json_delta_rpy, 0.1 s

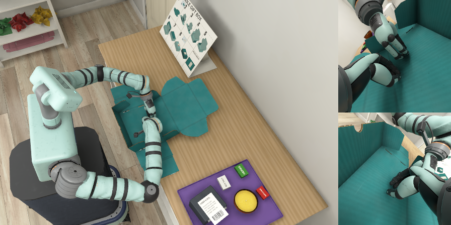R 435 44 856, -7 1 -100, 9 100 0, 11, tips 13 28 104, 18 51 105, 3 52 105. L 476 107 852, -6 -2 -100, -32 95 0, 0, tips 14 -34 101, 17 -42 102, 4 -44 102. Base. Camera 313 -709 2202, 17 51 -84, 95 -30 1

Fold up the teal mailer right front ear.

{"right": {"position": {"x": 0.4, "y": -0.3, "z": -1.4}, "grip": 0.08, "thumb": {"thumb_x": 0.2, "thumb_y": 5.5, "thumb_z": -2.3}, "index": {"index_x": -0.2, "index_y": -3.6, "index_z": -1.3}, "middle": {"middle_x": 0.0, "middle_y": -1.7, "middle_z": -1.1}}, "left": {"position": {"x": -0.2, "y": 1.2, "z": 14.0}, "thumb": {"thumb_x": 0.0, "thumb_y": 2.0, "thumb_z": 1.0}, "index": {"index_x": 0.9, "index_y": -3.1, "index_z": 1.0}, "middle": {"middle_x": 0.1, "middle_y": -1.8, "middle_z": 0.3}}}
